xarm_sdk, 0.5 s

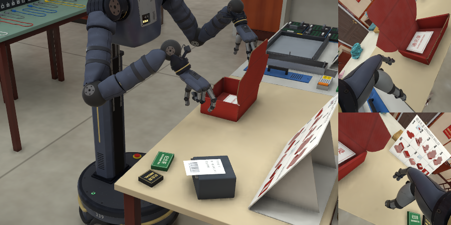R 493 -248 921, 2 1 -100, 100 8 2, 74, tips 15 3 124, 24 91 125, 6 91 125, -10 40 66, -22 39 60. L 460 257 942, 0 0 -100, -86 51 0, 96, tips 15 12 123, 24 -106 124, 6 -106 125, -10 -40 66, -21 -39 60. Base. Camera 1098 -1535 1624, -44 77 -46, 87 50 1
right.set_servo_cartesian([492.5, -248.3, 920.9, 179.0, -0.3, 94.3])
right.set_gripper_position(652)
right.move_thumb(15.1, 2.6, 124.1)
right.move_index(23.8, 91.1, 125.2)
right.move_middle(6.3, 91.4, 125.5)
right.move_ring(-9.8, 40.3, 65.7)
right.move_little(-21.5, 38.9, 59.6)
left.set_servo_cartesian([459.9, 256.7, 942.3, -180.0, -0.1, -120.7])
left.set_gripper_position(850)
left.move_thumb(14.8, 12.0, 123.1)
left.move_index(24.0, -105.8, 124.3)
left.move_middle(6.2, -106.2, 125.4)
left.move_ring(-9.7, -40.1, 66.0)
left.move_little(-21.3, -39.2, 60.1)
base.move(0.0, 0.0, 0.0)

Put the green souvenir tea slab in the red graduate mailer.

right.set_servo_cartesian([486.2, -374.2, 917.3, 179.0, 0.1, 99.9])
right.set_gripper_position(655)
right.move_thumb(15.2, 2.0, 124.9)
right.move_index(23.8, 91.3, 125.9)
right.move_middle(6.3, 91.6, 125.5)
right.move_ring(-9.8, 39.9, 65.1)
right.move_little(-21.5, 38.7, 59.9)
left.set_servo_cartesian([460.0, 256.7, 942.3, -180.0, -0.1, -120.7])
left.move_thumb(14.8, 11.8, 123.3)
left.move_index(24.1, -105.8, 124.4)
left.move_middle(6.3, -105.6, 125.1)
left.move_ring(-9.5, -39.7, 66.1)
left.move_little(-21.3, -38.8, 59.5)
